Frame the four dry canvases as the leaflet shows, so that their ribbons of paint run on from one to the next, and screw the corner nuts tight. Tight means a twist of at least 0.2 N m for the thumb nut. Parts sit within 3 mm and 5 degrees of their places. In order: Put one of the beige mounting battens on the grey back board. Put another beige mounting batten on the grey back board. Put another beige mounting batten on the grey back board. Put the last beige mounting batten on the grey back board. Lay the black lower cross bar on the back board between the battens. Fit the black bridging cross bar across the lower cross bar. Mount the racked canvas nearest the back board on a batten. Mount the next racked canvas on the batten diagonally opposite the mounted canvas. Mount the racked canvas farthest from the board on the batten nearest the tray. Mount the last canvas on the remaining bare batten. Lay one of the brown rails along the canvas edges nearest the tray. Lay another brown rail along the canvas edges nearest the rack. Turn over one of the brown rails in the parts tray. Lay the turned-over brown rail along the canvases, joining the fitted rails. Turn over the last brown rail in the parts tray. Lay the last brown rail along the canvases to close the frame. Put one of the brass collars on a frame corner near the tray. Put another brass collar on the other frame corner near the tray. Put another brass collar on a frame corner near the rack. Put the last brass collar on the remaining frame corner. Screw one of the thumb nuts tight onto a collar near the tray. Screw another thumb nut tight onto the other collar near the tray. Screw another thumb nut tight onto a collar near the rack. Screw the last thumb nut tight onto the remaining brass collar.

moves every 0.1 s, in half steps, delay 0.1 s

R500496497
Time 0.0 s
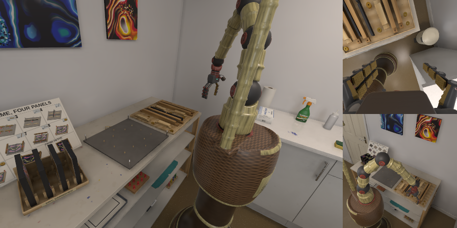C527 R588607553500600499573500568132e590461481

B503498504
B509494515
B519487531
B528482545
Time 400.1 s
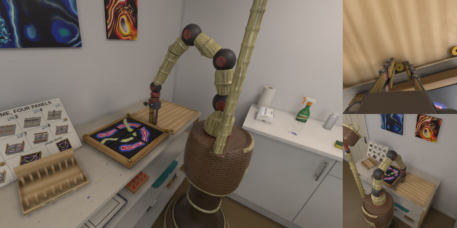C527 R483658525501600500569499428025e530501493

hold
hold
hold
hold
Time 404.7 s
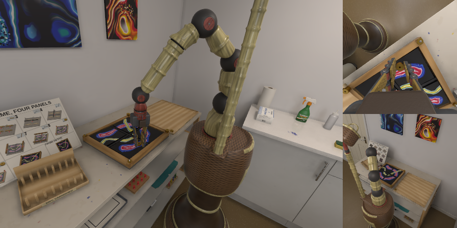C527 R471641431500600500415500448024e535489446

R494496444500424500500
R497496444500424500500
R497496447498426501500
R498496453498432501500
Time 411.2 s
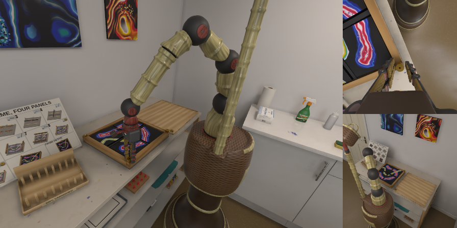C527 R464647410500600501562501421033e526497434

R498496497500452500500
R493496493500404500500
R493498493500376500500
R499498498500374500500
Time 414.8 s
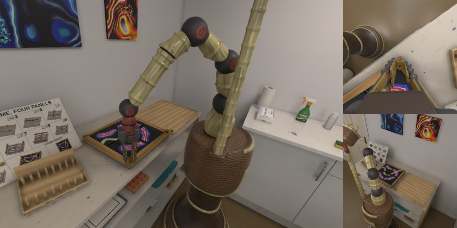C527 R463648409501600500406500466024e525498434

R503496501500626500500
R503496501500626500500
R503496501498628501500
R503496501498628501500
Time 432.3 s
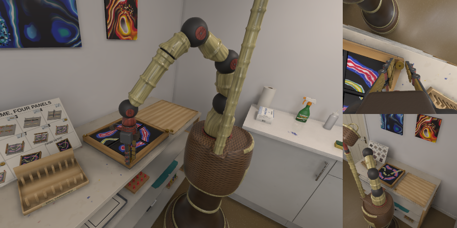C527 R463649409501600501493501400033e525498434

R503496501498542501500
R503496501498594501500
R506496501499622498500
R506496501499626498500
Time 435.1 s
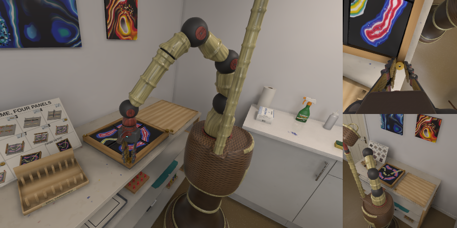C527 R463649409500600501598500479024e525498434

hold
hold
hold
R502494499501514502500
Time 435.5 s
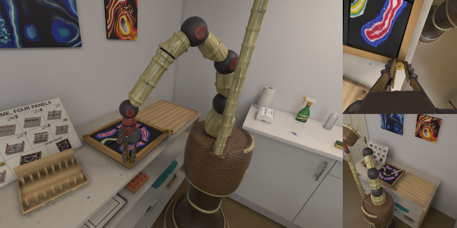C527 R463649409500600501598500479024e524498434

R502494499501526502500
R501494502500524500500
R501494502498512501500
hold
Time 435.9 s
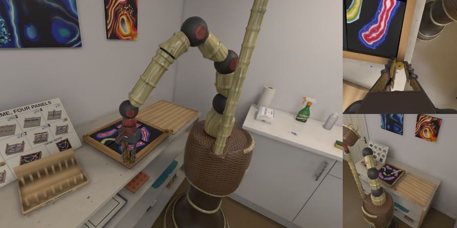C527 R463649409500600501595500468024e524498433

hold
R501494502500516500500
R501494502500528500500
R501494502501524502500
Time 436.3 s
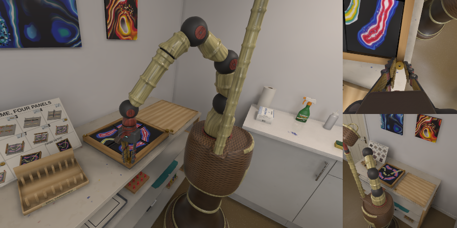C527 R463649409500600500594500465024e524498434

hold
hold
R502496503500502500500
hold
hold
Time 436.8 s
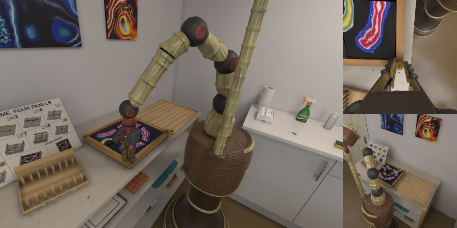C527 R463649409500600501589500455024e524498433

R502496503500516500500
R502496503500528500500
R502496503500524500500
hold
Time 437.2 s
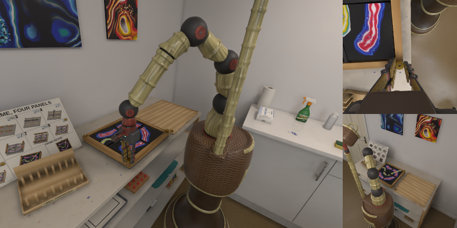C527 R463649409501600500584500446024e524498434

hold
R504496502501516502500
R504496502501528502500
R504496502500524500500
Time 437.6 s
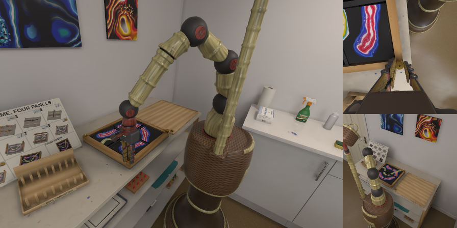C527 R463649409500600500578500437024e525498434

hold
hold
R505496504502504499515
R505496504502502499509
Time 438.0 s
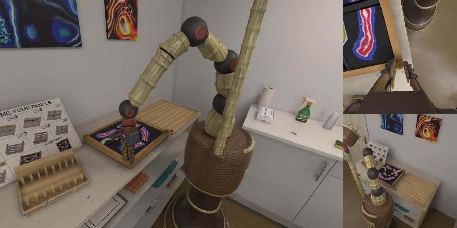C527 R463649409500600500575500434024e524498434

R505496504500502500500
hold
hold
hold
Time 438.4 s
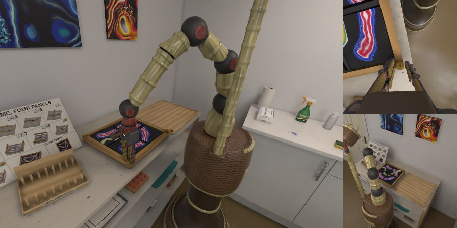C527 R463649410500600500575500433033e525498434

hold
hold
hold
R503478501
R505462504500500500467
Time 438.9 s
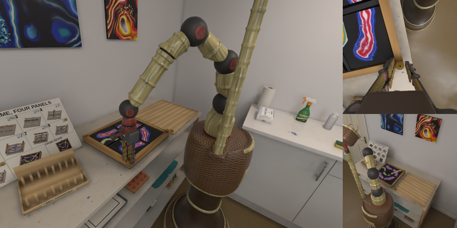C527 R463649409500600500575500433033e524498434

R514456517500504500500
R530468538500506500500
R543482565500512500500
R555492588500516500500
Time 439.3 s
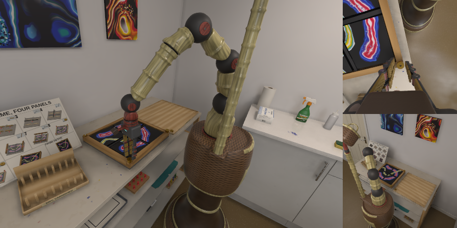C527 R466642414500600500573500431029e531492439

R566498600502518499500
R567498602502518499500
R567498602502518499500
R567496602502518499500
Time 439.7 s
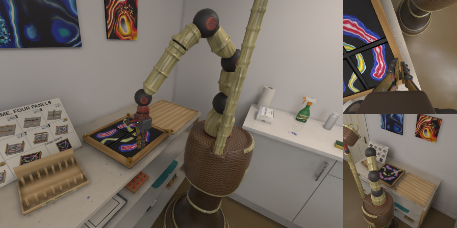C527 R477642431500600500565500424000e538488446

R567498602502518499500e532482541
R567498602502518499500e531484540
R565498603502518499500e532486539
R568498604503518498500
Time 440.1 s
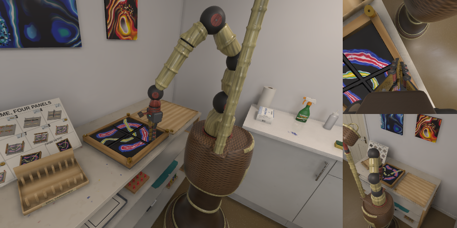C527 R489642451500600499555499416000e546484455

R567496602503518498500
R567496602504518499500
R565498603503518501500
R568498604502518499500
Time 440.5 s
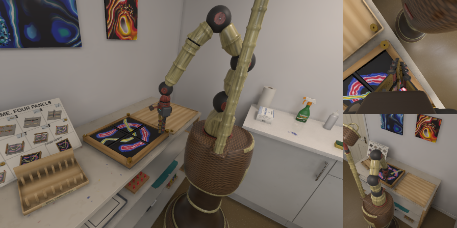C527 R504642474500600499542499409000e556482464

R566498605503518498500
R566498605503518498500
R566502601503518498500
R560510592503516498500
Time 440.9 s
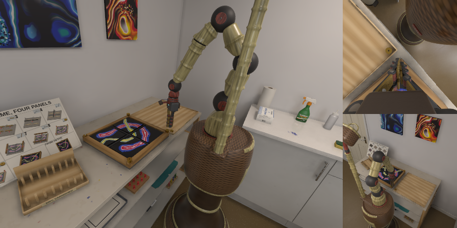C527 R515642491500600498532498405000e560481469

R542524564503510498500
R521536532
R508528509
hold
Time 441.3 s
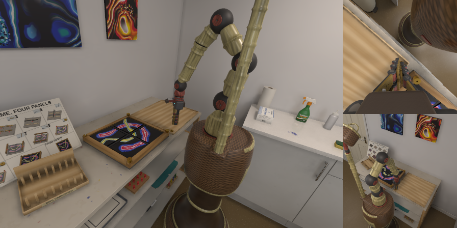C527 R524646504500600498524498403000e559483476

hold
hold
hold
R482508495
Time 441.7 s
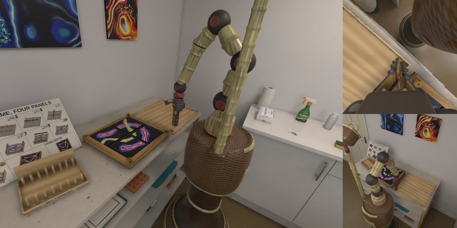C527 R524648504501600499524499403000e558484477

R467520490
R469532489
R484536494
R498530497
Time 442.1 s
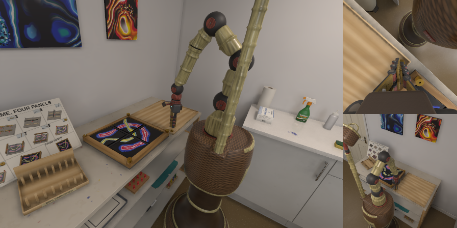C527 R518653503501600499524499403000e551488480

R502518499
R503506501
hold
hold
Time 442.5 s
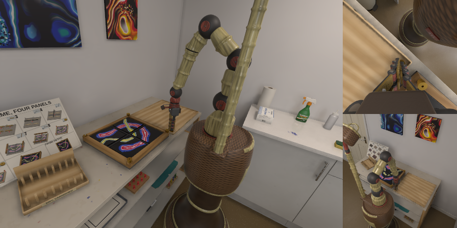C527 R518656503501600499525499403000e549490481

hold
R503500501
R503502501
hold
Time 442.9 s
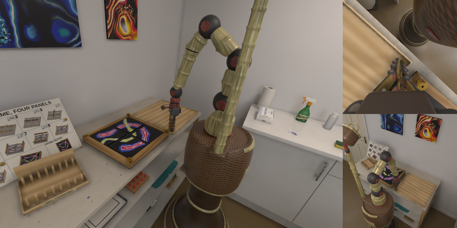C527 R518656503501600499524499403000e549490481

hold
R505502504
R508502509
R512502514
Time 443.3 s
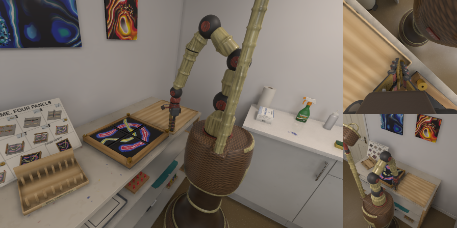C527 R518656503501600499524499403000e549490482

R513504516
R512502514
R510502512
R510502512
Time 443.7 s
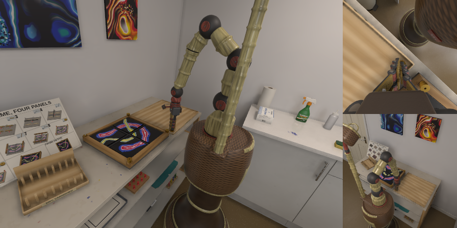C527 R520656505500600499524499403000e549490483

R510504512
R511504510
R508502505502500499500
hold
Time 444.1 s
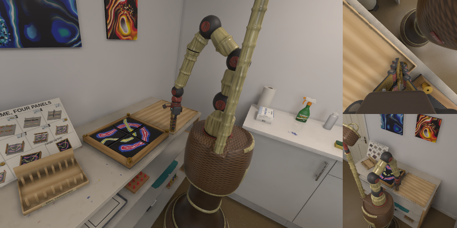C527 R520656507500600499524499403000e550490484

hold
hold
R506504498
hold
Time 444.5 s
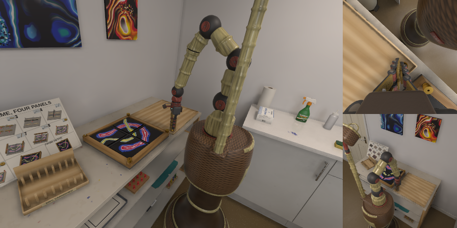C527 R520656508500600500524500403000e550490484

R506500498
R506486498
R504470495500498500533
R497456492
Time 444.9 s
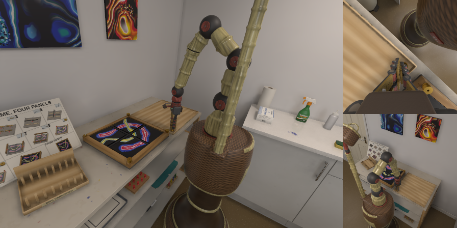C527 R521656507501600499524499403000e550489484

R494452487500500500500
R491458487
R493466490
R497482495
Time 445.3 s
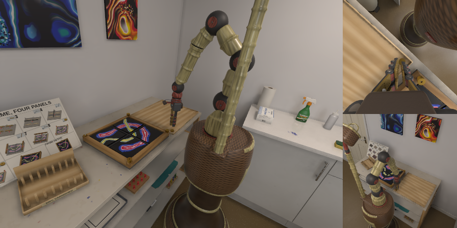C527 R519647505501600500525500403015e557484477

hold
hold
hold
R502498499500500500467
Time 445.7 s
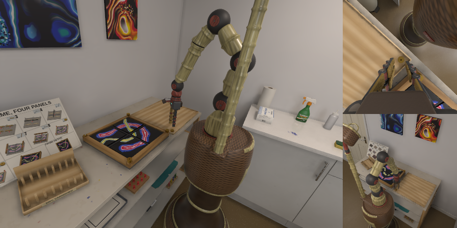C527 R519646505501600500525499403033e557484476

R503506498
R504518495
R503526493
R503526493
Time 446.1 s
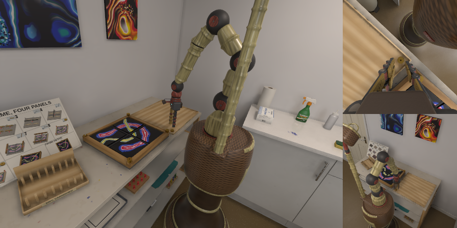C527 R519648504501600499525499403027e555485478

R504524495
R505524497
R504520499
R503518501
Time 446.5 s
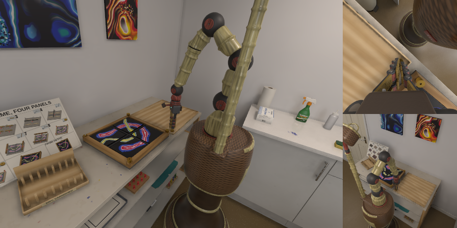C527 R519654503501600500525499403000e551488480

R501514502
R501510502
R501504504
R498500508
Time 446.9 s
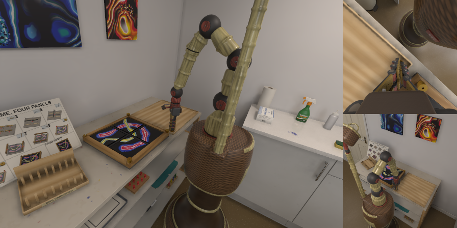C527 R519656503501600499525499403000e549490482

R499500513
R498500516
R499500513
R499500513
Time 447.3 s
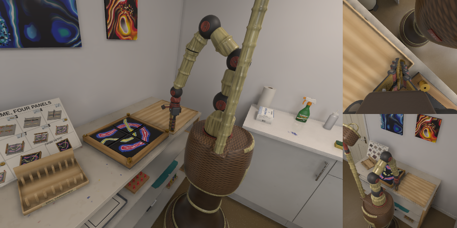C527 R519656505501600499525499403000e549490483

R499502513
R499502513
R499502510
R501502504
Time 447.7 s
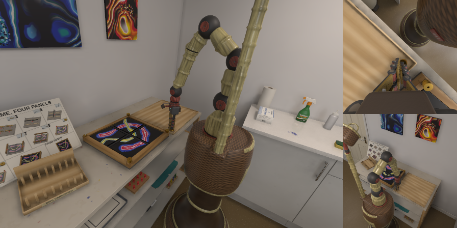C527 R518657507501600499525499403000e548490484

hold
hold
hold
hold
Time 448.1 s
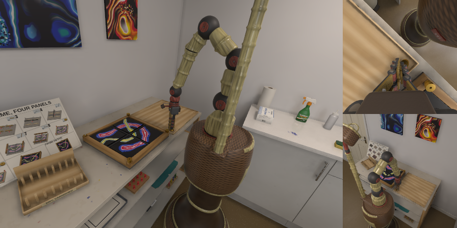C527 R518657508501600499525499403000e548490484

hold
R503484498498500501536
R504468495496500501500
R506458491489500498500
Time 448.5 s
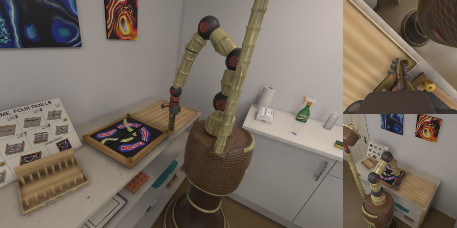C527 R518656508501600499525499403000e549490484

R508460487482500495500
R507468488482500495500
R503476491485500495500
R503486493
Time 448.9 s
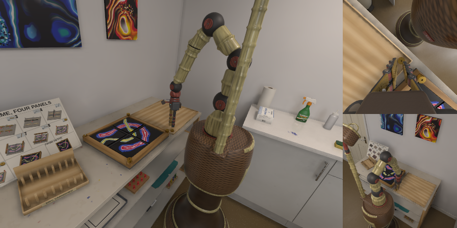C527 R519648505504599489525488404026e553486483

R503492498496500501500
hold
hold
hold
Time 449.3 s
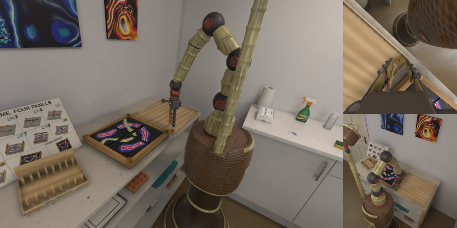C527 R519647505504599486525486404036e553486483

R500512500
R499526498
R501534497
R500528500500500500500
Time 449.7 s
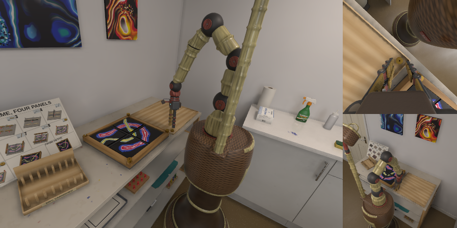C527 R519651505504599486524485404036e550489485

R502520499
R502514499
R502512499
R503510501
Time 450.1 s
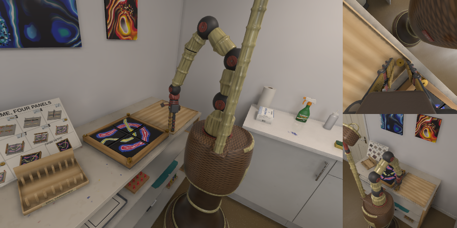C527 R518655505504599486524485404036e548491487

R502506503
R500502507
R500500507504500502500
R502500506508500502500
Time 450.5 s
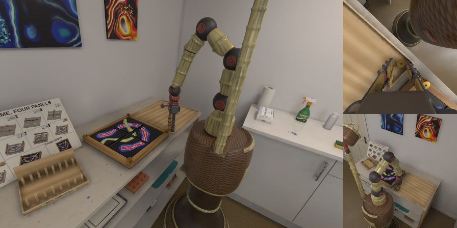C527 R518657505504599486525485404036e546492489

R503498505509500503500
R503498505509500503500
R503498505509500503500
R502500503510500501500
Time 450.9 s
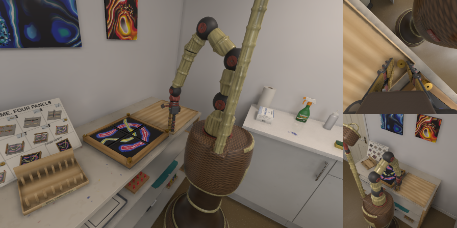C527 R519657506502600492525492403036e547491487

R501502502511500502500
R503502501509500503500
hold
R503496501503500501500
